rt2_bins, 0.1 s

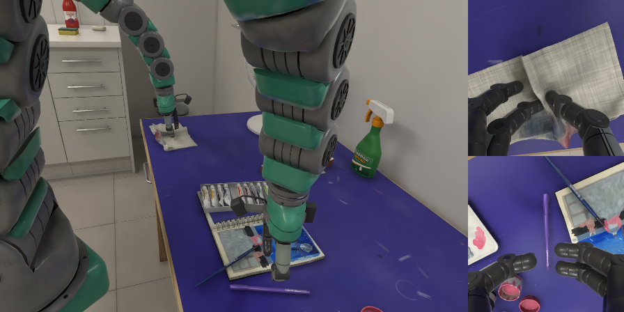R 340 -473 80, 1 0 -100, 81 59 1, 19, tips 0 -19 129, 12 17 131, -12 18 131. L 656 125 20, 14 -4 -99, -75 -66 -8, 12, tips 0 8 147, 12 -35 147, -12 -7 146. Camera -11 -615 498, 71 50 -50, 60 -80 7

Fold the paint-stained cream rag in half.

0 128 128 128 128 128 128 217 128 128 128 128 128 128 128 128 128 128 128 128 128 128 128 233 128 128 128 128 128 128 128 128 128
